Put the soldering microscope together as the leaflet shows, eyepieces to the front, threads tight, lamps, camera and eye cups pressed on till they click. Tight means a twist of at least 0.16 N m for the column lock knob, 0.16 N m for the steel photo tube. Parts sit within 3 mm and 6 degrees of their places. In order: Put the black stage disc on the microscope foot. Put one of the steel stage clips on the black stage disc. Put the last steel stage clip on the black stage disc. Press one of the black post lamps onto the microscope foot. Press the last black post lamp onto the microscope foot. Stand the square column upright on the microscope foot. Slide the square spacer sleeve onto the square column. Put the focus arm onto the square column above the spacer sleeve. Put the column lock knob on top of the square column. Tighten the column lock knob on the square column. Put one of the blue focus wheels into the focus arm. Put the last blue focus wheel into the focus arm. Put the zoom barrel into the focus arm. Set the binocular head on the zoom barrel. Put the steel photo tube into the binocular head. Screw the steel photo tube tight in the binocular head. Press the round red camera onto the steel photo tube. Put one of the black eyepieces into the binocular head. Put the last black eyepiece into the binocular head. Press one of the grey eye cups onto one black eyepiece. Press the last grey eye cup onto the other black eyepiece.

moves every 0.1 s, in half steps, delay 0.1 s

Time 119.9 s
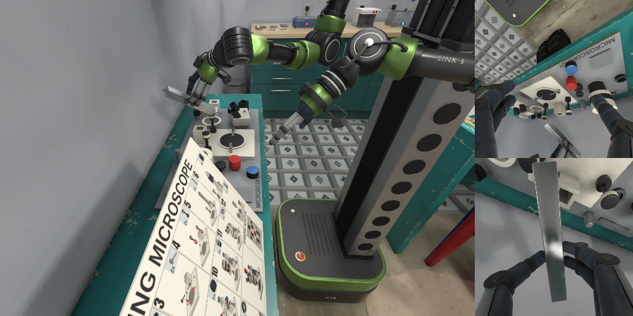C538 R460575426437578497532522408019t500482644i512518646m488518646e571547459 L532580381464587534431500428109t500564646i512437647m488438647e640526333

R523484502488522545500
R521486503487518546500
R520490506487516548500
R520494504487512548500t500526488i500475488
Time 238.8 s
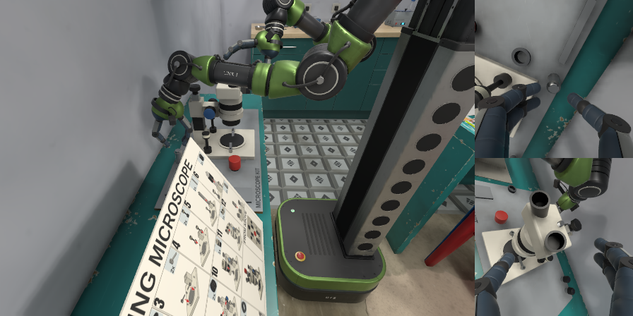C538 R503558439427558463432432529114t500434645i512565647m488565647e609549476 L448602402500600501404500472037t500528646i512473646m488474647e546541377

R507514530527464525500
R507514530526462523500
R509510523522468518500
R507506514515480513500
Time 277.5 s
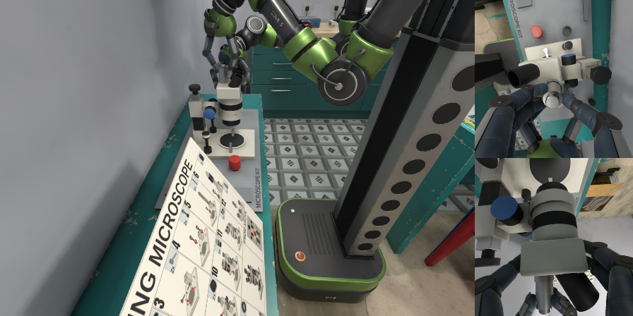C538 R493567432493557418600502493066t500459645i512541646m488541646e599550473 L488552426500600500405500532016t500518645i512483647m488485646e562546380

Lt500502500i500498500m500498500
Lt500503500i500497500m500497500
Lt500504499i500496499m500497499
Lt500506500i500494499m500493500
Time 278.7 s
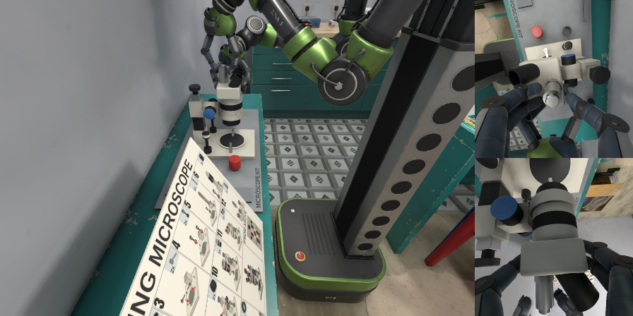C538 R493567432493557418600502493066t500458645i512541646m488541646e599550473 L488551426500600500405500530033t500525645i512475646m488475646e561546380

L503500501500404500500
L502498499500390500500
L500498500500386500500
L499496498498390501500
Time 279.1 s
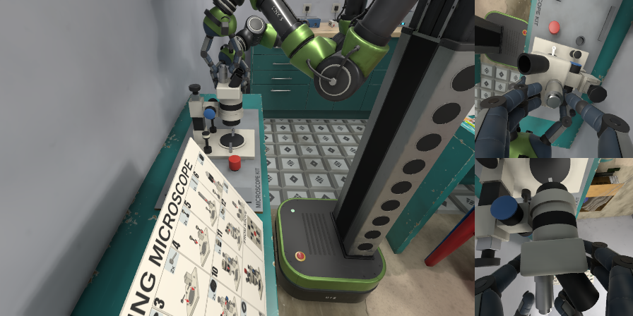C538 R493567432493557418600502493066t500458645i512541646m488541646e599550473 L488552426501600500402501481033t500525645i512475646m488475646e560545384

L499498498498420501500
L499498498498452501500
hold
hold
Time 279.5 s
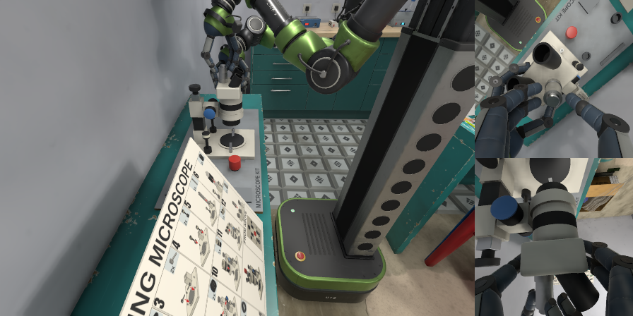C538 R493567432493557418600502493065t500459645i512541646m488541646e599550473 L488551426500600500418500442033t500525645i512475646m488475646e556542388

hold
hold
hold
hold
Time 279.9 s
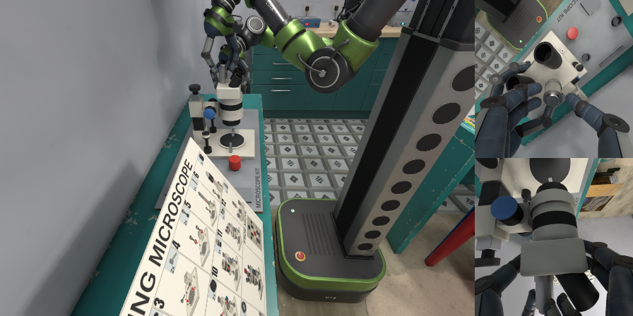C538 R493567432493557418600502493065t500459645i512541646m488541646e599550473 L487551426500600500420500441033t500525645i512475646m488475646e556542389

L502502499
hold
hold
hold
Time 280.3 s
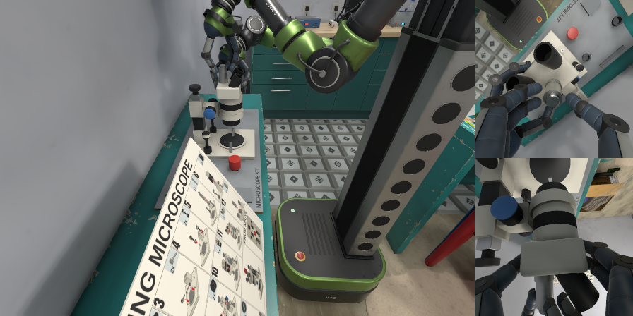C538 R493567432493557418600502493065t500459645i512541646m488541646e599550473 L488552426500600500419500441033t500525645i512475646m488475646e556542389

hold
hold
Lt500493500i500508500m500508500
Lt500489500i500512500m500512500
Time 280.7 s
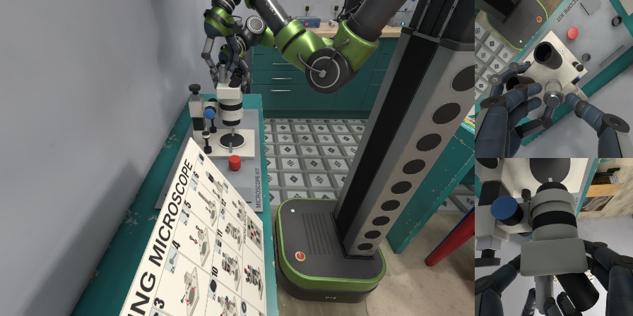C538 R493567432493557418600502493065t500459645i512541646m488541646e599550473 L488552426500600500419500441033t500525645i512475646m488475646e556542389

Lt500489500i500512500m500512500
Lt500499500i500501500m500501500
Lt500494497i500505497m500503498
Lt500486493i500510495m500509495
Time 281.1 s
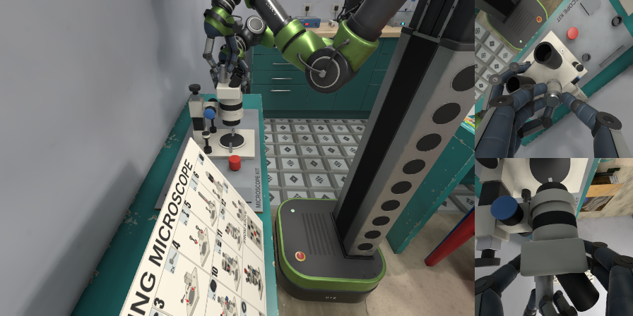C538 R493567432493557418600502493066t500458645i512541646m488541646e599550473 L488552426500600500419500441019t500519646i512482647m488483647e556542389

Lt500483492i500514494m500512495
Lt500486494i500511496m500509496
L502498499501512502500t500489496i500510497m500508498
L502498499501530502500
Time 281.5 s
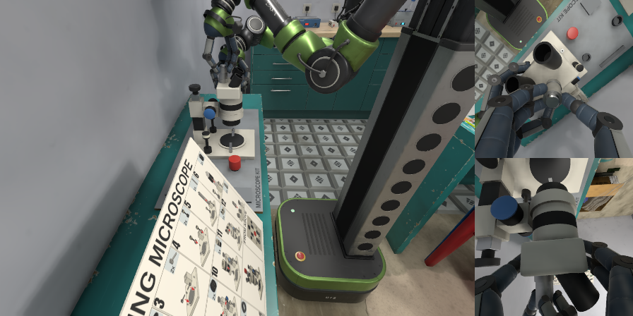C538 R493567432493557418600502493065t500459645i512541646m488541646e599550473 L487552426500600500419500441016t500517644i512483646m488484646e556542389

L502498499500546500500
L504498498500556500500m500508497
L502498499500562500500
L502498499500564500500t500488495i500511496
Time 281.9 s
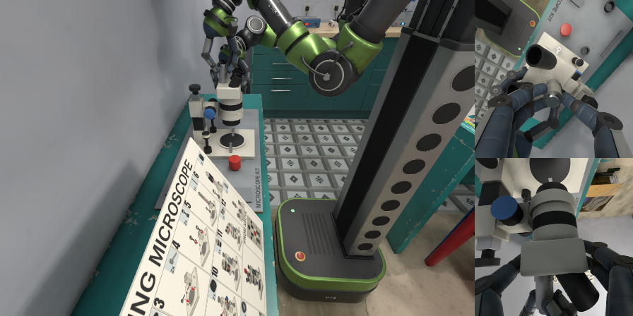C538 R493567432493557418600502493065t500459645i512541646m488541646e599550473 L488552426500600500408500462017t500517644i512483646m488485646e558543387

L501498497501554502500t500486494i500512495m500510496
L501498497501534502500t500484494i500514495m500511496
Lt500486494i500513495m500510496
Lt500488496i500511497m500509497
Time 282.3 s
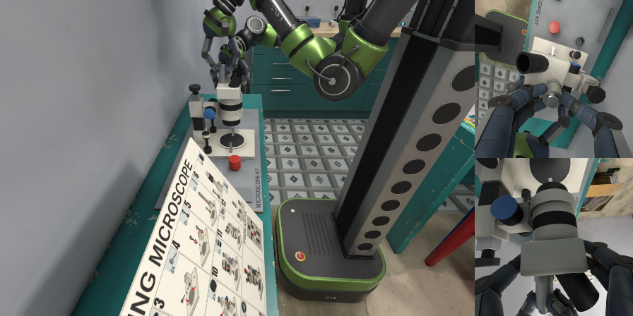C538 R493567432493557418600502493066t500459645i512541646m488541646e599550473 L487552426500600500401500488016t500517644i512483646m488485646e560545384

Lt500486495i500512496m500510497
Lt500489496i500510497m500508497
hold
L502498499500514500500
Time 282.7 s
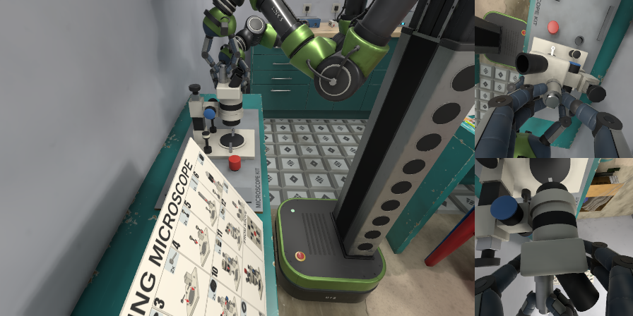C538 R493567432493557418600502493066t500459645i512541646m488541646e599550473 L487552426500600500401500489016t500517644i512483646m488484646e560545383

L502498499500536500500
L502498499500558500500
L502498499500572500500
L502498499501564502500t500488495i500511496m500509497
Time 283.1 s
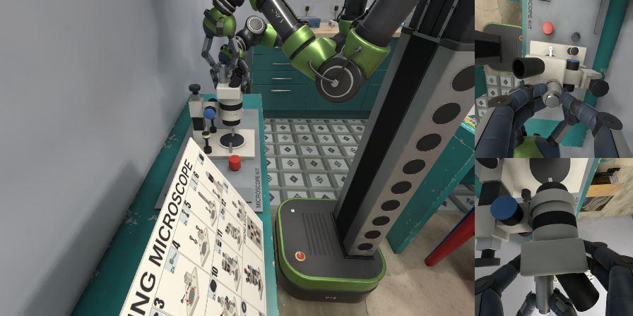C538 R493567432493557418600502493066t500459645i512541646m488541646e599550473 L488552426500600499400500509016t500517644i512483646m488484646e561545382

L502498499501544502500t500486494i500513495m500510496
Lt500484493i500514494m500512495
Lt500483493i500515494
hold
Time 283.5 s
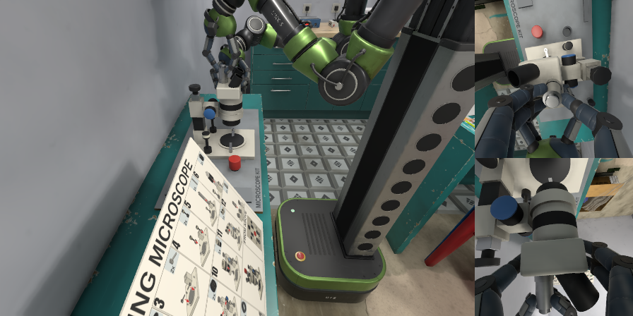C538 R493567432493557418600502493066t500459645i512541646m488541646e599550473 L488552426500600500405500532016t500517644i512483646m488485646e562546380

hold
hold
Lt500492497i500508498m500506498
Lt500501500i500501500m500501500
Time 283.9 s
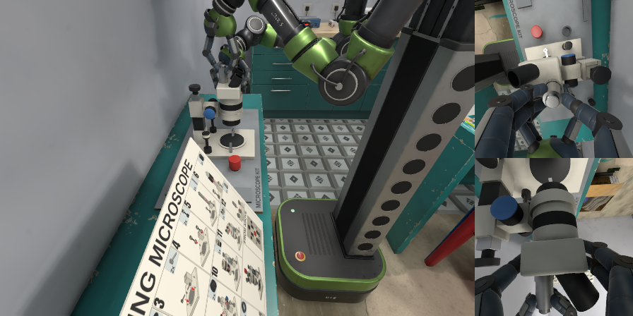C538 R493567432493557418600502493066t500459645i512541646m488541646e599550473 L488552426500600500405500532016t500517644i512483646m488485646e562546380

Lt500501500i500499500m500499500
Lt500502500i500497500m500497500
Lt500503500i500496500m500496500
Lt500506500i500494500m500493500
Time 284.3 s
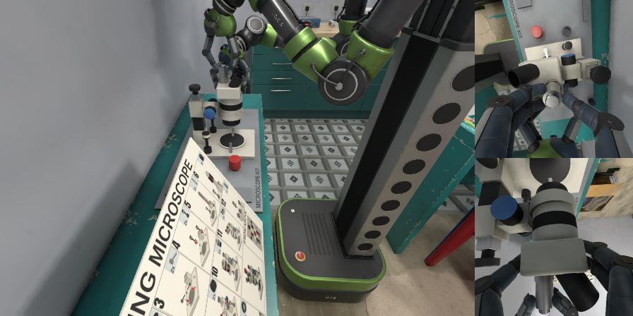C538 R493567432493557418600502493066t500459645i512541646m488541646e599550473 L488552426500600500405500532021t500520645i512480647m488482646e562546380

Lm500494500
Lt500504501i500497500
hold
hold
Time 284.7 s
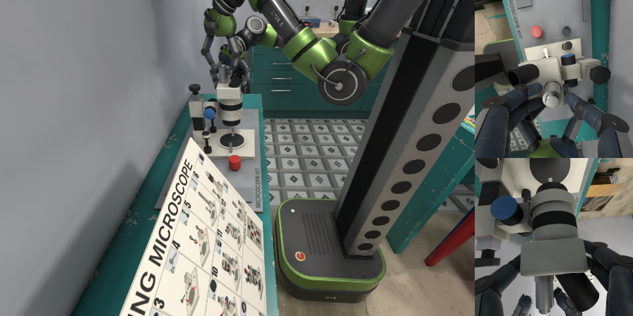C538 R493567432493557418600502493066t500459645i512541646m488541646e599550473 L488552426500600500405500532032t500525645i512475647m488476646e562546380

hold
hold
L502500499500480500500
L502500499500446500500
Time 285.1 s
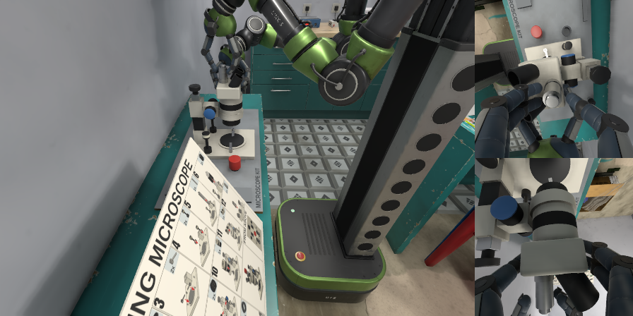C538 R493567432493557418600502493066t500459645i512541646m488541646e599550473 L488552426500600500405500532033t500526646i512475647m488476646e562546380

L502500499500416500500
L500498500500396500500
L500498500500388500500
L499498498500384500500
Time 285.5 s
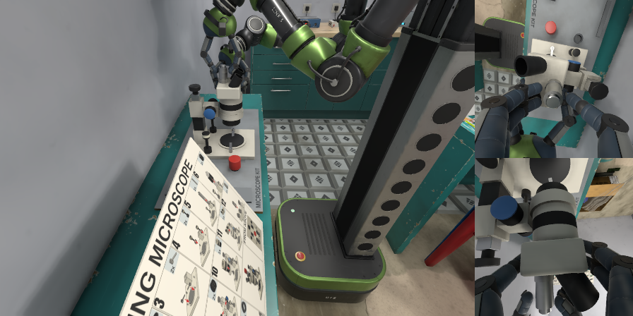C538 R493567432493557418600502493066t500458645i512541646m488541646e599550473 L488552426501600500401501489033t500526646i512475647m488476646e561545383

L499498498498402501500
L500498496499436503500
hold
L503500496500488500500
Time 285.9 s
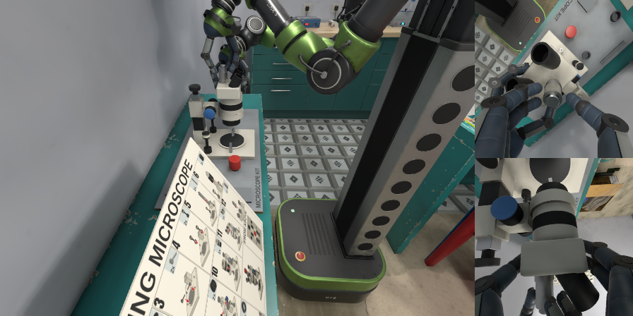C538 R493567432493557418600502493065t500459645i512541646m488541646e599550473 L487552426500600500418500443033t500526646i512475647m488476646e557543388

hold
hold
hold
hold
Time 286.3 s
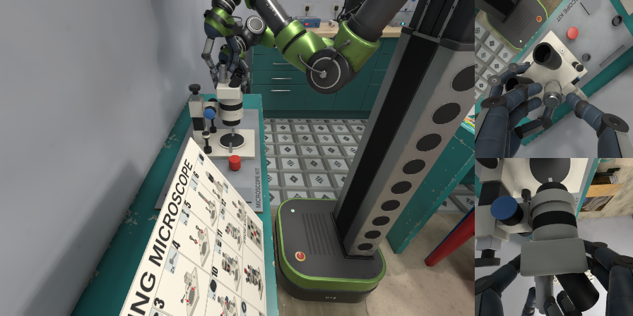C538 R493567432493557418600502493066t500459645i512541646m488541646e599550473 L488552426500600500419500441033t500526646i512475647m488476646e556542388

hold
Lt500492500i500508500m500507500
Lt500488500i500512500m500512500
Lt500487500i500512500m500512500
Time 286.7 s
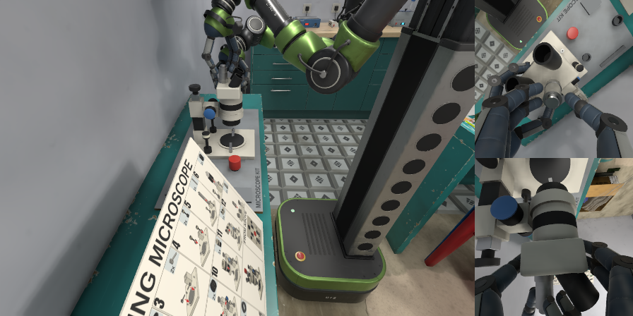C538 R493567432493557418600502493066t500459645i512541646m488541646e599550473 L488552426500600500419500441026t500522646i512479647m488479646e556542388

Lt500498499i500502499m500501499
Lt500493496i500505497m500504497
Lt500485492i500511494m500510495
Lt500482491i500514494m500513495
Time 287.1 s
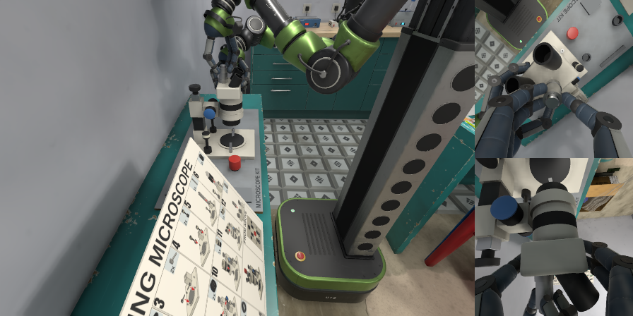C538 R493567432493557418600502493065t500459645i512541646m488541646e599550473 L488552426500600500419500441018t500518645i512483646m488483646e556542388

Lt500483492
L502496499500510500500t500483493i500514495m500513496
L502496499500528500500
L502496499500544500500
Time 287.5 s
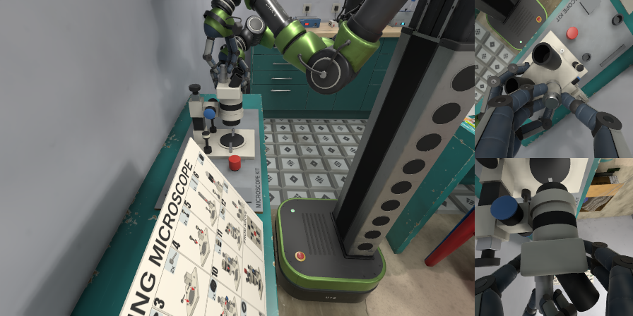C538 R493567432493557418600502493065t500459645i512541646m488541646e599550473 L487552426501600500418500443016t500517644i512483646m488483646e556543388

L502496499501556502500
L502496499501562502500
L502496499501564502500
L502496499501556502500
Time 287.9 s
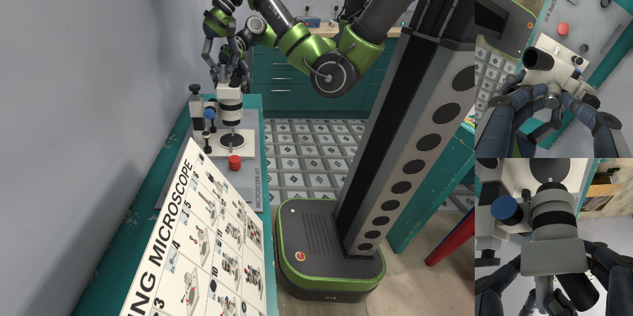C538 R493567432493557418600502493065t500459645i512541646m488541646e599550473 L487552426501600500405500469016t500517645i512483646m488484646e559544386

hold
L502496499500520500500
hold
hold
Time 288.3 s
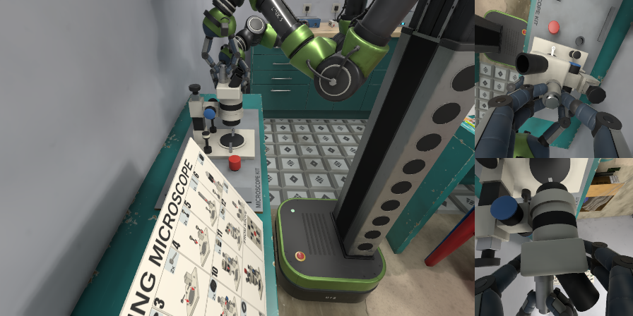C538 R493567432493557418600502493065t500459645i512541646m488541646e599550473 L487552426500600500401500488016t500517645i512483646m488484646e560545383

hold
L503496496
L503496496501510502500
L503498496501526502500
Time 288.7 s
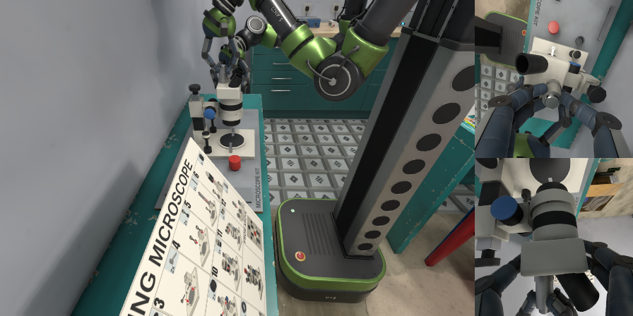C538 R493567432493557418600502493065t500459645i512541646m488541646e599550473 L487552426500600500401500489016t500517645i512483646m488484646e560545383

L502498499500542500500
L503498496500552500500
L503498496500548500500
L503498496500534500500i500516494m500509496
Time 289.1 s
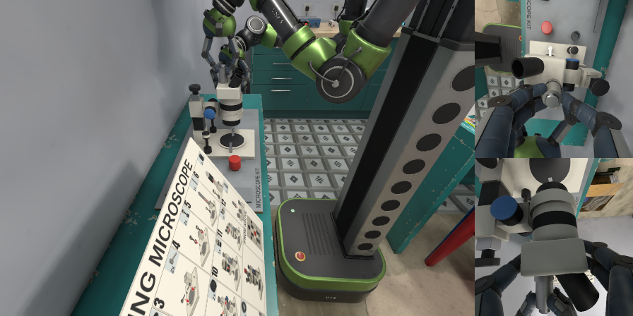C538 R493567431493557418600502493065t500459645i512541646m488541646e599550473 L487552426500600500400500509015t500517644i512482646m488486646e561545382

hold
hold
hold
L502498495
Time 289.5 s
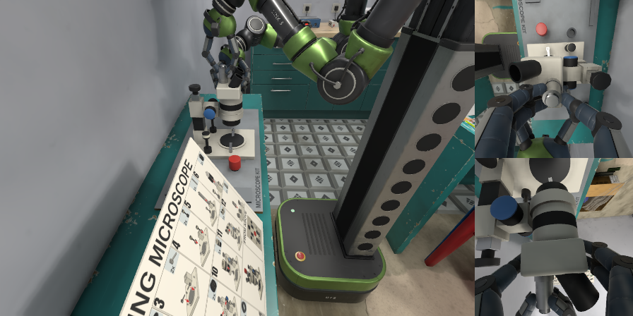C538 R493567431493557418600502493065t500459645i512541646m488541646e599550473 L488552427500600500402500520015t500517644i512482646m488486646e561546381

hold
L502498499500500500500
hold
hold
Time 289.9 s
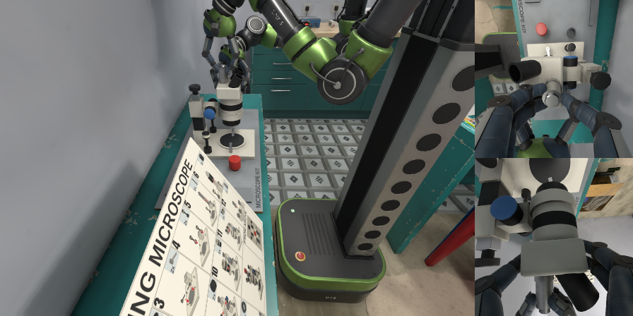C538 R493567431493557418600502493065t500459645i512541646m488541646e599550473 L488552427500600500402500519015t500516644i512482646m488486646e561546381

hold
L502500499500500500500
hold
hold
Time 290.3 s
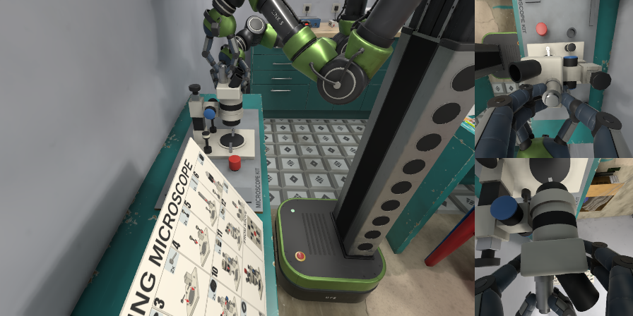C538 R493567431493557418600502493065t500459645i512541646m488541646e599550473 L488552427500600500402500519015t500516644i512482646m488486646e561546381

hold
R504502498t500526496i500480497m500479496 L501498497t500488495i500513495m500507497
R504498498t500509499i500493499m500493499 L502498495t500496499i500505499m500502499
Rt500499500i500501500m500501500 Lt500501500i500499500m500499500
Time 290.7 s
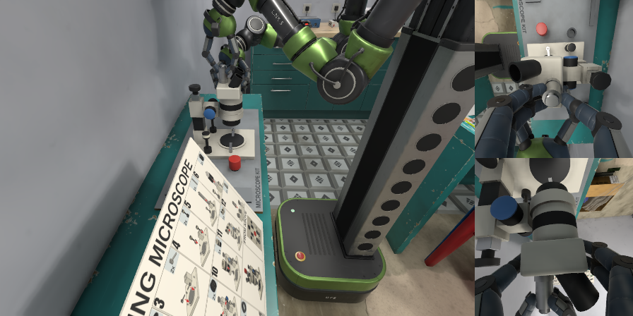C538 R493567432493557418600502493066t500458645i512541646m488541646e599550473 L487552427500600500402500519016t500517644i512481646m488486646e561546381

R504498498t500498500i500502500m500502500 L502496495t500502500i500498500m500498500
R502494504t500497500i500503500m500503500 L503490496t500503500i500497500m500497500
R502488513t500497500i500504500m500504500 L503480496t500504500i500496500m500496500
R505482529504504498500t500488500i500511500m500511500 L503460496t500508500i500495500m500491500
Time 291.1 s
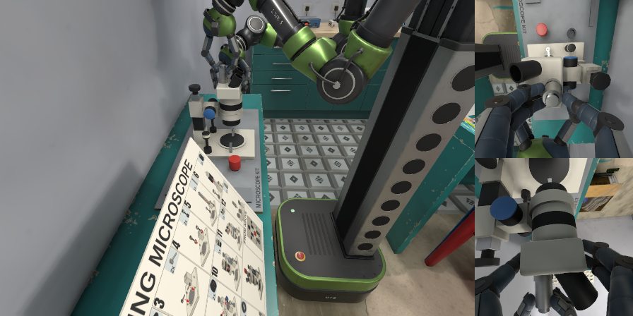C538 R493567432494558418600501493072t500454645i512544646m488544646e599550473 L487551426500600500402500519022t500520645i512479647m488482646e561546381

R510478548508508498500t500481500i500518500m500518500 L501446488503498501500
R522482569516514497500t500484500i500516500m500516500 L495456456506490499500
R532486586524520495500 L485478423511480499500
R542492597529524491500 L480520399511474499500t500500501
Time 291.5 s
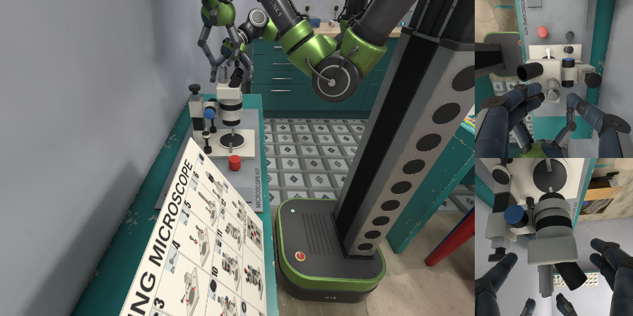C538 R494564440491562422599501489107t500437645i512561647m488561647e600550473 L487545423500600502401500517035t500527645i512474647m488475646e558545382

R547496604532528489500 L479556390510472502500
R551500607534530488500 L488588400507472501500
R553502606536530487500 L498608417507474501500
R553502606535530485500 L510622433507476501500
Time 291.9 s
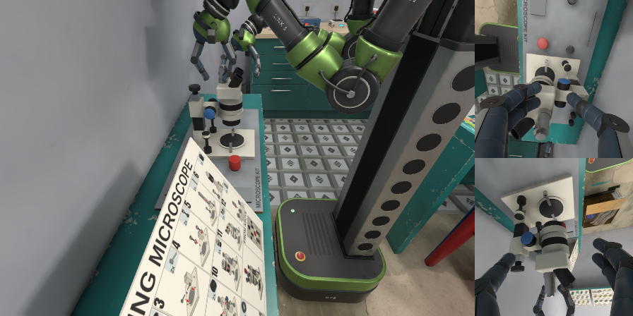C538 R501564457483574435597499474110t500436645i512563646m488563646e607549470 L484553407500600507400500502035t500527646i512474647m488474646e563547374

R554500605535530485500 L521630446507476501500
R550500600533528486500 L531634454507476501500
R547500593532526487500 L537634458507476501500
R541500582528524489500 L540630463505478502500
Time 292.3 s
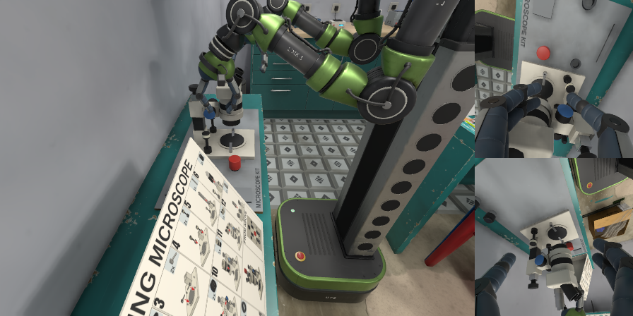C538 R509564473480586453591498458110t500436645i512563646m488563646e612548467 L486574399499599511401500488035t500527646i512474647m488474646e578550366

R537500573525522488500 L540622468505480502500
R529500561520518491500 L538608473505482502500
R523500549516514492500 L533594476505484502500
R519500535511510495500 L526576481505488502500
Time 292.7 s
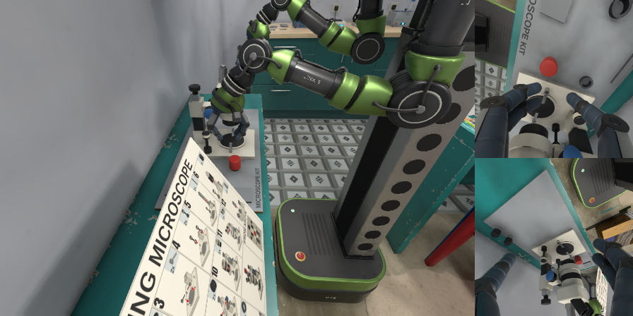C538 R514565485481592466585499448110t500436645i512563646m488563646e613548465 L492593394497599514403500477035t500527646i512474647m488474646e590550361

R515500522509506496500 L520560486505490502500
R510498513 L513542490
L510528493
L506516495
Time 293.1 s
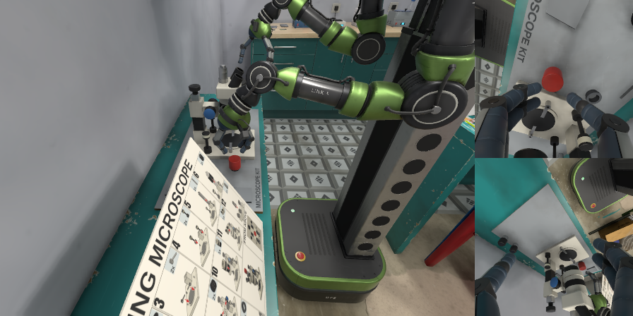C538 R516565489482594471584499445110t500436645i512563646m488563646e614548464 L495602391495599517404500472035t500527646i512474647m488474646e596550360

hold
L502502499
hold
hold
L501508502t500508500i500492500m500492501
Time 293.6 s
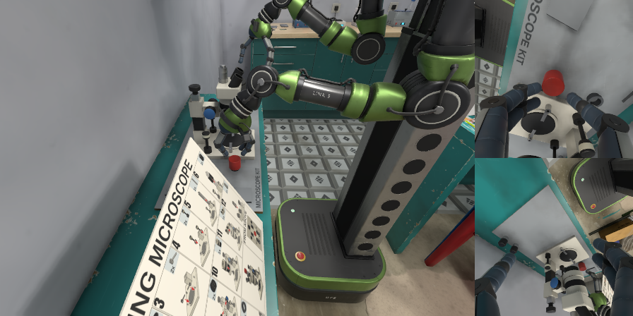C538 R516565489482594471584499445110t500436645i512563646m488563646e614548464 L495604391495598517404500472035t500527646i512474647m488474646e597550359

L502520504500498500500
L502534504
L502542504m500497500
L501542502
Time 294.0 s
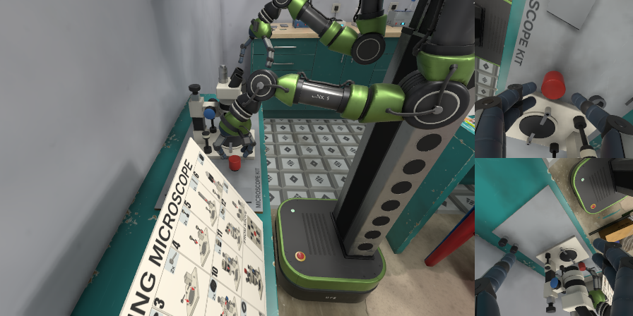C538 R516565489482594471584499445110t500436645i512563646m488563646e614548464 L495607392495599517404500471050t500534646i512467647m488467647e596550359

L501538502
L501528502
L501518502
L502510499
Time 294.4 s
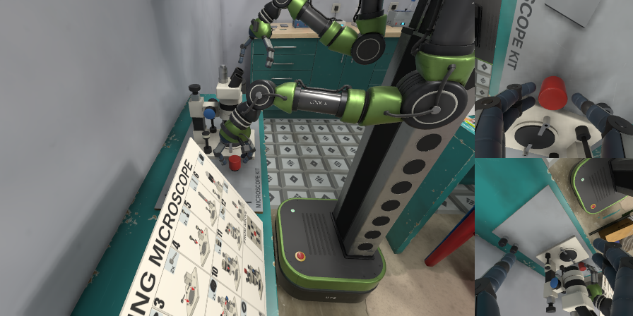C538 R516565489482594471584499445110t500436645i512563646m488563646e614548464 L495613392495599516404500471051t500534646i512466647m488466647e596550360

L502504499
hold
hold
Lt500495500i500504500m500505500
Lt500488500i500512500m500512500
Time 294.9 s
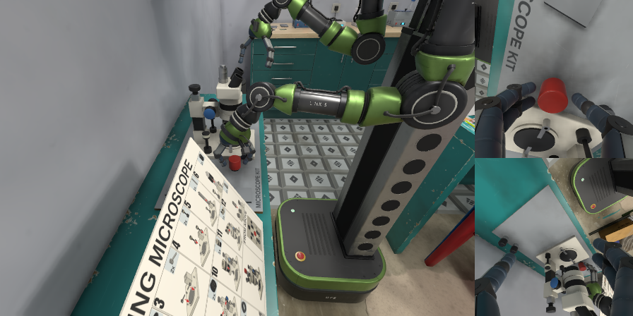C538 R516565489482594471584499445110t500436645i512563646m488563646e614548464 L495614392495599517404500471051t500534646i512466647m488466647e596550360

Lt500487500i500512500m500513500
Lt500489500i500512500m500512500
Lt500493497i500505498m500504498
Lt500483493i500512496m500511496
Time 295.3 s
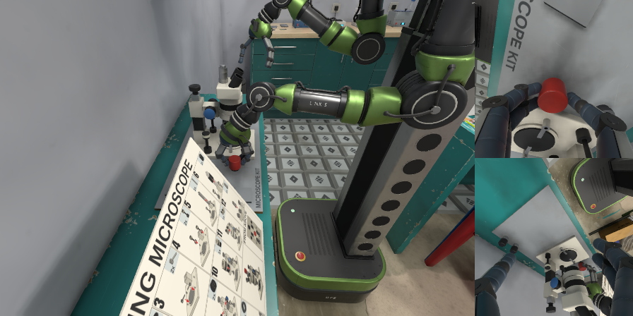C538 R516565489482594471584499445110t500436645i512563646m488563646e614548464 L495614392495599517404500471033t500525647i512475648m488476648e596550360

L502498499t500481492i500514495m500512495
L500488500t500483493
L500472500t500482494i500517495m500516495
L499446503500502500500
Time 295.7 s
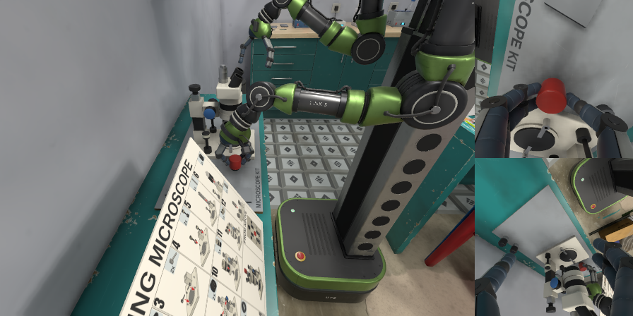C538 R516565489482594471584499445110t500436645i512563646m488563646e614548464 L495613392495599517404500471031t500523645i512474647m488476647e596550360

L496420506500504500500
L490394511498510501500t500481493i500518494m500517495
L480374518498514501500t500478492i500520493m500519494
L474362524500516500500t500476490i500522492m500520493
